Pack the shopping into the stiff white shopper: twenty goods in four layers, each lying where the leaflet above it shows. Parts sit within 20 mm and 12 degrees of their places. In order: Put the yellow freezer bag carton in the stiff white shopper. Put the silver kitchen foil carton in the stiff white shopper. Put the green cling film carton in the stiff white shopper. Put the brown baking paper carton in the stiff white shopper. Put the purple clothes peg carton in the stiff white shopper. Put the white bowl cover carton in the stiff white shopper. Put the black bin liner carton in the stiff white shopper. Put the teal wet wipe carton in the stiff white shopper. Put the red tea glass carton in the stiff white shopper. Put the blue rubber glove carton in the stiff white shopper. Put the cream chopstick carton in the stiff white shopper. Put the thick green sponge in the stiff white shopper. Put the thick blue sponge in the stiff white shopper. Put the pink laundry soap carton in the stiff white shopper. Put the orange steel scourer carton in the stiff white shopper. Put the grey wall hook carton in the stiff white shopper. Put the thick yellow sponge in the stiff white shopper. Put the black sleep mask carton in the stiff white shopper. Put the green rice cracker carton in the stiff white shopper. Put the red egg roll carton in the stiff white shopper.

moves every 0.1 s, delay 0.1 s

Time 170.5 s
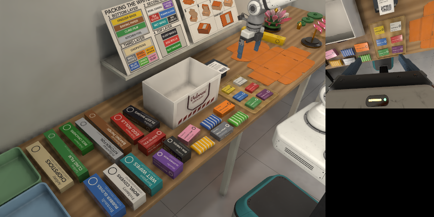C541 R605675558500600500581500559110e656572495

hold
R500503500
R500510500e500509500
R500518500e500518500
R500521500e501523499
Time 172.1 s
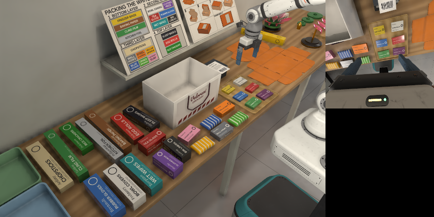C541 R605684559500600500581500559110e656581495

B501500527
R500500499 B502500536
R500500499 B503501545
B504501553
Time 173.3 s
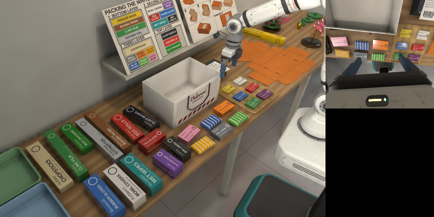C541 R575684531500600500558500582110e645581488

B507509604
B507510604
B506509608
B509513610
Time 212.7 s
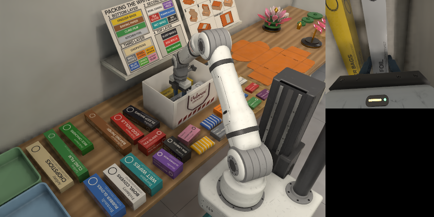C541 R525731539502600503568501427045e545615469

R513512486
R505513494
R500510499
R499505500
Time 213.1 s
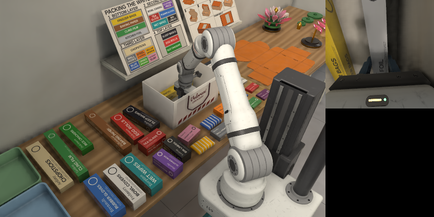C541 R530736534502600502568500427045e547613468

R500504500500500500490
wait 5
R499504500500500500514
R499504500500500500509
hold
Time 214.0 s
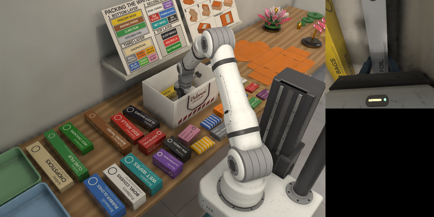C541 R530736534502600502568500427045e547613468

hold
R500500500
hold
R500494500
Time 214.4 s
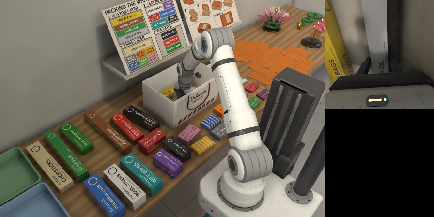C541 R529737534502600502568500427053e547614469

R500485500
R500471501
R499459501
R498449502
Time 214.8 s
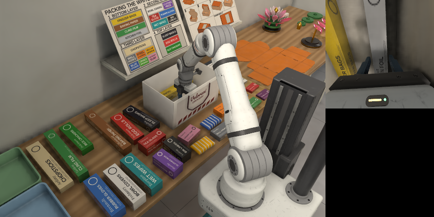C541 R529730534502600503568500427053e548611466

R497443502
R493441501500499500500
R485443496499496500500
R474452488499492500505
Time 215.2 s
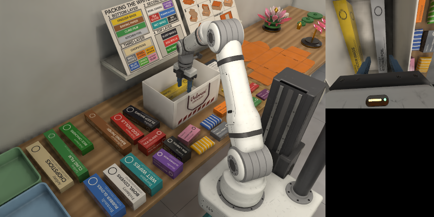C541 R528707534502600503569501427053e550602458

R462466480499488500500
R453481473500485500500
R448492470500483500500
R447498468499483500500
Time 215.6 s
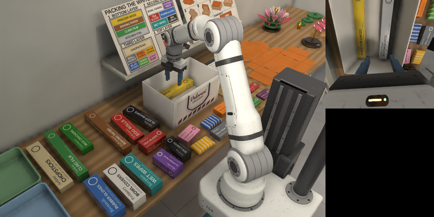C541 R512695526502600503580500440058e546596449

R448501468499483500500
R448502468499483501500
R448502468499483501500
R447503468499483501500
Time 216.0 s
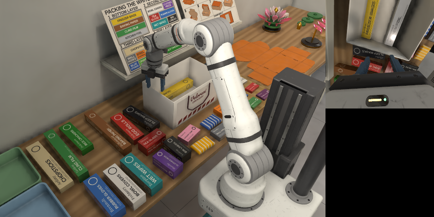C541 R491695513501600502592500461058e538596443

R447505468500482500500
R448507468500482500500
R448508468500483501500
R448510468499483501500
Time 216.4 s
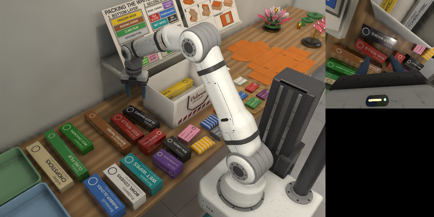C541 R469697500501600502599499485058e528598439

R448510469499483501500
R449512469499483500500
R449513469500483500500
R449515469500482500500
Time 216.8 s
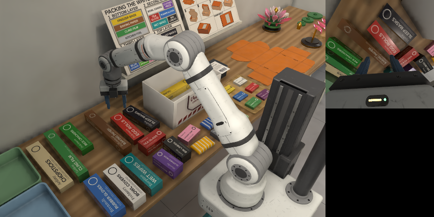C541 R448701487500600501600500509058e517603436

R449516469499482501500
R450517470499483501500
R450517470499483501500
R450517469500483500500
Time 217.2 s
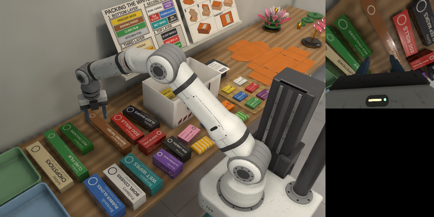C541 R425709473500600501593500536058e501615432

R449517469500483500500
R449517470500483500500
R450517470499483501500
R456515473499485501500
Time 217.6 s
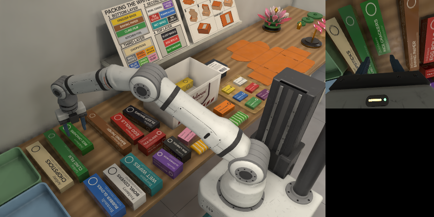C541 R408715463500600501584499555058e491626428

R466511479500489501500
R479507487500493500500
R490503494500496500500
R496501498
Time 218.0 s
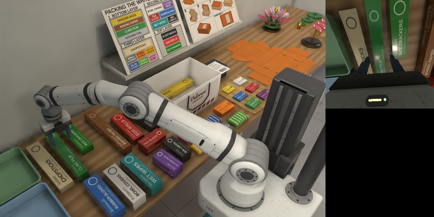C541 R395719455500600500575500566058e482640425

hold
hold
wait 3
R500499501
hold
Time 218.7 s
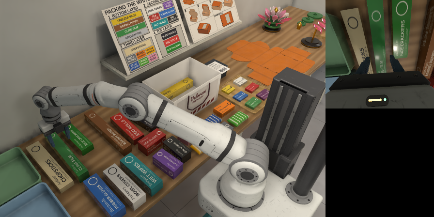C541 R395719455500600500575500567058e481642425

hold
hold
R500513500
R500526501
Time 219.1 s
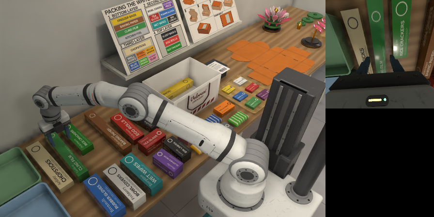C541 R395719455500600500575500567058e481642425

R501537501
R500538501
R501534500
R500526500
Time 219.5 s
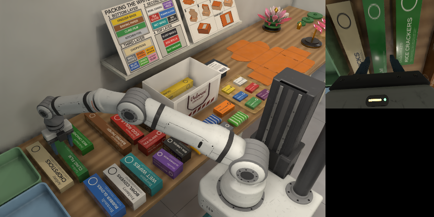C541 R395733455500600500575500567058e479647426

R500514500
hold
hold
R500499500500501500480
hold
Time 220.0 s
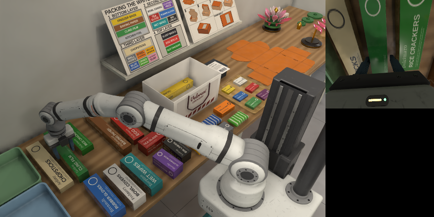C541 R395738455500600500575500567058e478651426

hold
hold
hold
hold
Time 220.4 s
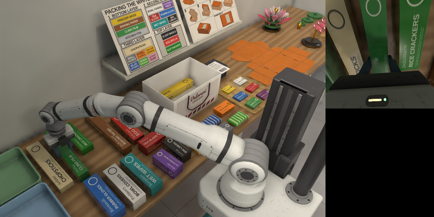C541 R395738455500600500575500566045e478651426

R500499500
R500492500500500500490
R500483500
R500469500
R500461500
R500464500
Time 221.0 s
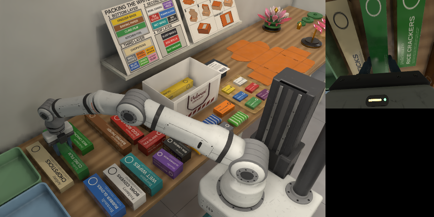C541 R395732455500600500575500566045e479648426

R500474500
R500487500
hold
hold
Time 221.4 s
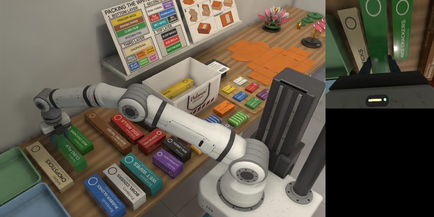C541 R395721455500600500575500566045e480643425

hold
R509495502500503500500
R519489504500507500500
R533480507500513500500
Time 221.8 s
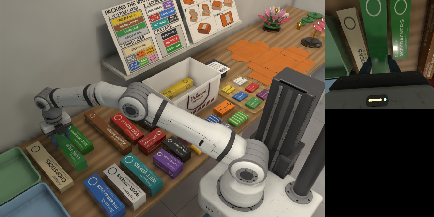C541 R397721456500600500577500564045e481642425

R543476509500517500500
R549473510500519500500
R550472510499520500500
R550471510499520500500
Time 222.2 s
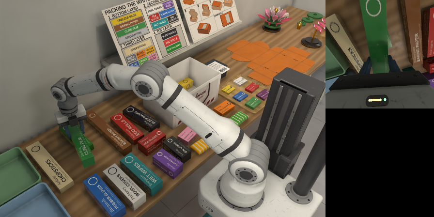C541 R414711459499600500590501544045e492622426

R549472511500520499500
R550472511500520499500
R549473511500520499500
R550473513500520499500
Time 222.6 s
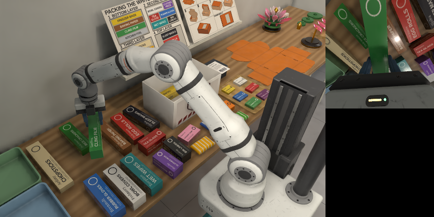C541 R433700463499600500598501517045e507605425

R551475517500520499500
R550479522500519500500
R548483528500518500500
R545488534500516499500
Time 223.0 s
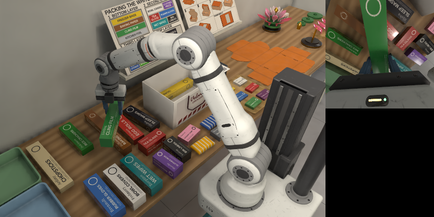C541 R456691472499600500599501487045e526592425

R543492539500514499500
R541497542500512499500
R539498544500511500500
R538499545500511500500
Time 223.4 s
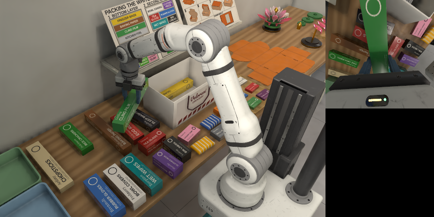C541 R471689486500600500596500471045e532591428

R538499545500511500500
R538499545500511499500
R538500545501511499500
R538500545501511500500
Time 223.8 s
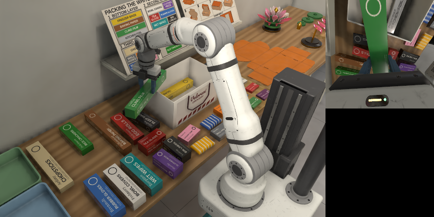C541 R486689504500600499590500457045e537592436

R538500544501511500500
R538499544500511500500
R537500545500511499500
R538499545500511500500
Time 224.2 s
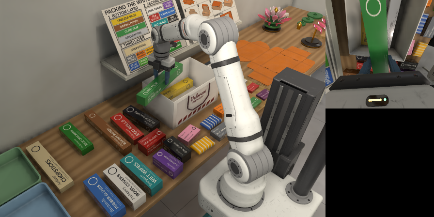C541 R502689522499600499582500443045e542595445

R538499545501511500500
R538500544501511500500
R536500542500510499500
R528500533500508500500
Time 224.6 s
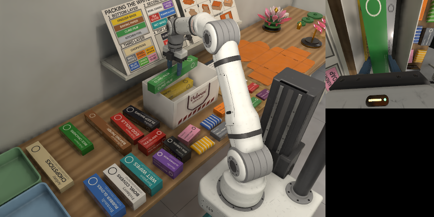C541 R517689540500600500573500431045e546601456

R520499523501506500500
R510499512
R504499505
hold
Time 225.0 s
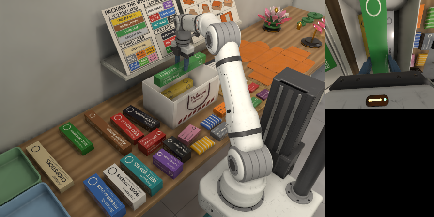C541 R525689549500600500568500426045e550606462

R500499500
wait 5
R500499499
hold
hold
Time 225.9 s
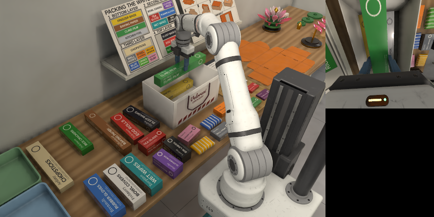C541 R525689549500600500568500426045e550606463

hold
R500509498
R499520497
R499536497
R499547499
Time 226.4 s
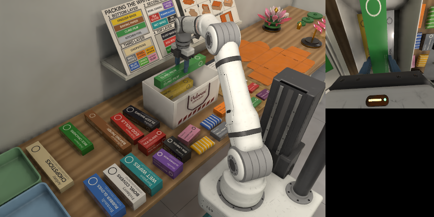C541 R525693548500600500568500426045e549607463

R500555499
R500555499
R500552499
R501548498
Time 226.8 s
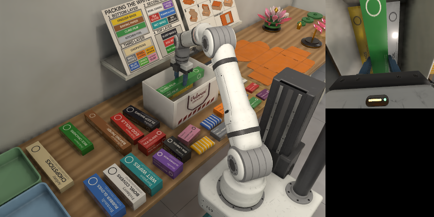C541 R524716548500600500568500426045e547615470

R502536497
R506523494
R511510488
R517503481
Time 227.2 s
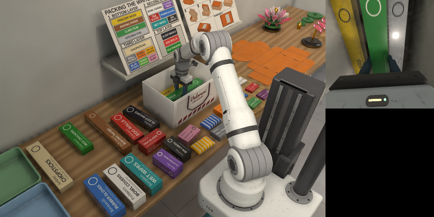C541 R525729547500600500568500426045e547619473

R518499480
R516498482499501500500
R510499489
R505499495
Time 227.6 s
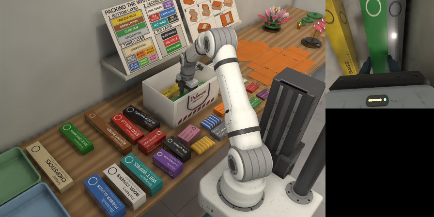C541 R532730540500600500568501426045e550614470

R496497504
R491497509
R491504509
R496514504
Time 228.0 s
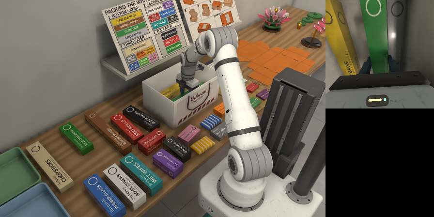C541 R531730541500600500567500426045e550614470

R500519500
R501518499
R500513499
R500507499
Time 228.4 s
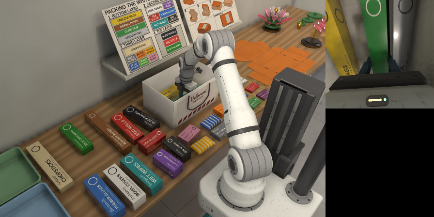C541 R530736542500600500567500426045e549618473

R500503500
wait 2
R500503500500500500514
R500503500500500500506
hold
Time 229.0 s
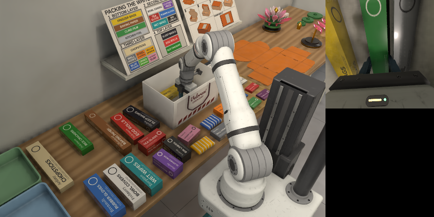C541 R530737542500600500567500426045e549619473

hold
hold
hold
R500495500
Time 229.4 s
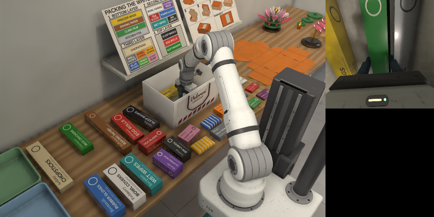C541 R530738542500600500567500426051e548619473

R500485500
R500472500
R500460500
R500451500
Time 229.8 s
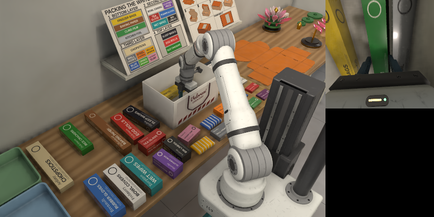C541 R530733542500600500567500426051e549616471

R500444500
R496441499500498500500
R490442495500496500500
R479450489500492500507
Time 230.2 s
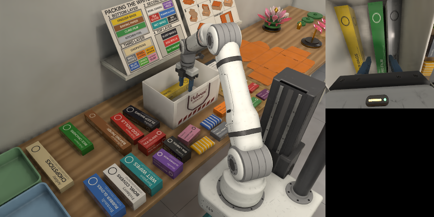C541 R530711542499600500568501427051e551607463

R466463482500486500500
R456479476499482499500
R451491473499480499500
R451497473500479500500
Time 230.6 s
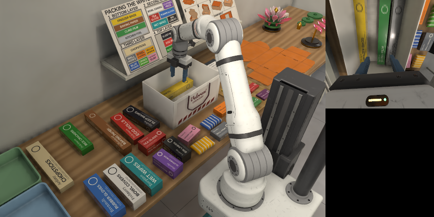C541 R518695535500600500579500439058e547600455

R451499472500479501500
R450500472500479501500
R449501472499479500500
R450500473500479500500
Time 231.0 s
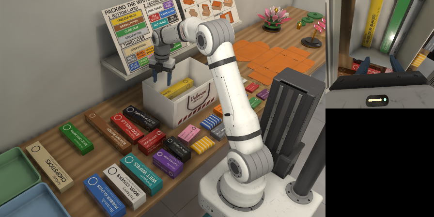C541 R498695524500600500594500465058e539599449

R450500473500479500500
R450500473500479501500
R451502473499479501500
R453504473499479500500
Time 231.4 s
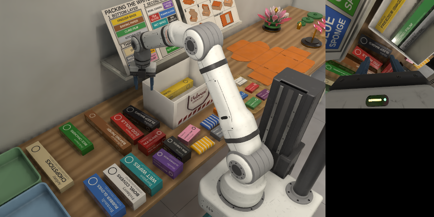C541 R478695513500600500600500494058e530600445

R454507474500480500500
R455512476500480500500
R458515477500479501500
R461520478500479501500
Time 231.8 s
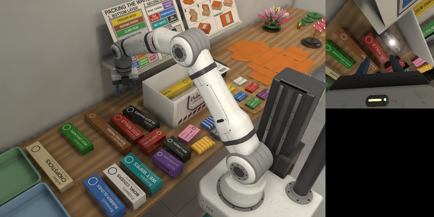C541 R459697502501600500597499522058e520604442

R463524479500479501500
R465529481500479500500
R468534483500479500500
R474533486500482501500
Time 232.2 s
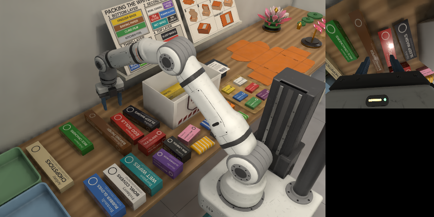C541 R444707494500600500587500550058e510611441

R482527490500487501500
R490518494500492500500
R495510497500495500500
hold
